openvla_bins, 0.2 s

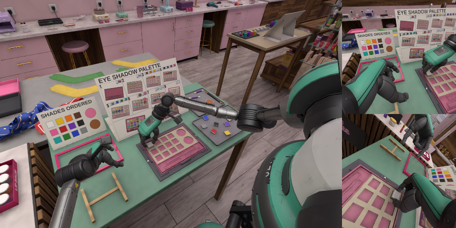R -95 132 801, -3 75 66, -84 34 -43, 11, tips 15 28 124, 15 65 125, 7 44 66, -10 41 59, -22 40 53. L -203 154 654, 44 40 81, 60 53 -59, 45, tips 15 -6 124, 15 -87 126, 6 -44 74, -10 -40 66, -22 -39 59. Base. Camera 658, 3 -75 -66

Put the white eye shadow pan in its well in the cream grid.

128 129 129 128 129 129 0 128 128 128 128 128 128 128 128 128 128 128 128 128 128 128 128 128 128 128 128 128 118 128 128 128 128 128 128 128 128 128 128 128 128 128 128 128 128 128 128
